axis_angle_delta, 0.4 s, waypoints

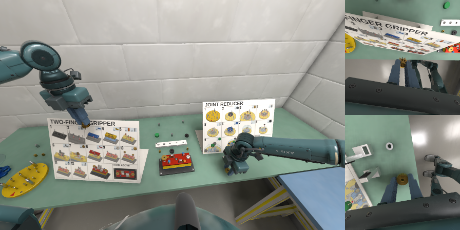R 419 -242 34, 0 1 -100, -98 -21 0, 26. L 393 349 329, 0 0 -100, 0 -100 0, 12. Base. Head 5 38. Camera 115 7 596, 78 7 -62, 9 -100 0

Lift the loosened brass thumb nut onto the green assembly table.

right position: 0.0 -0.1 -0.6; rotation: 0.01 0.38 0.93 0.8; gripper: 0.0
left position: 0.0 0.0 0.0; rotation: 0.04 0.23 -0.97 0.7; gripper: 0.0
base: 0.0 0.0 0.0
